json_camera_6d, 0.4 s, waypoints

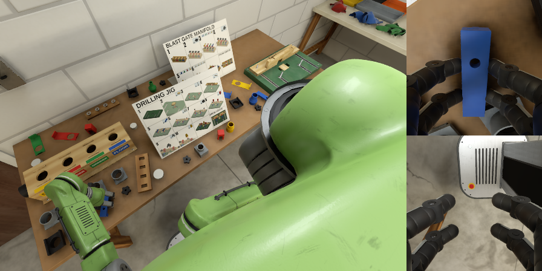R -9 314 610, 0 50 87, 61 68 -39, 36, tips 19 -26 147, 18 26 147, -18 26 147, -18 -26 147. L -416 284 752, 0 50 86, -99 10 -6, 21, tips 18 19 146, 18 -18 146, -18 -18 146, -18 19 146. Base. Camera 815, 0 -50 -86
{"right": {"position": [-0.009, 0.314, 0.610], "rotation": [0.790, -0.530, 0.308, 0.613, 0.684, -0.394], "gripper": 0.036, "thumb": [0.019, -0.026, 0.147], "index": [0.018, 0.026, 0.147], "middle": [-0.018, 0.026, 0.147], "ring": [-0.018, -0.026, 0.147]}, "left": {"position": [-0.416, 0.284, 0.752], "rotation": [0.115, 0.859, -0.500, -0.993, 0.100, -0.058], "gripper": 0.021, "thumb": [0.018, 0.019, 0.146], "index": [0.018, -0.018, 0.146], "middle": [-0.018, -0.018, 0.146], "ring": [-0.018, 0.019, 0.146]}, "base": [0.000, 0.000, 0.000]}

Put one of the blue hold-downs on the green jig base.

{"right": {"position": [-0.009, 0.314, 0.610], "rotation": [0.790, -0.530, 0.309, 0.613, 0.684, -0.395], "gripper": 0.036, "thumb": [0.019, -0.026, 0.147], "index": [0.018, 0.026, 0.147], "middle": [-0.018, 0.026, 0.147], "ring": [-0.018, -0.026, 0.147]}, "left": {"position": [-0.417, 0.276, 0.738], "rotation": [0.115, 0.859, -0.499, -0.993, 0.100, -0.058], "gripper": 0.006, "thumb": [0.018, 0.003, 0.140], "index": [0.018, 0.005, 0.135], "middle": [-0.018, 0.005, 0.136], "ring": [-0.018, -0.004, 0.136]}, "base": [0.000, 0.000, -0.001]}
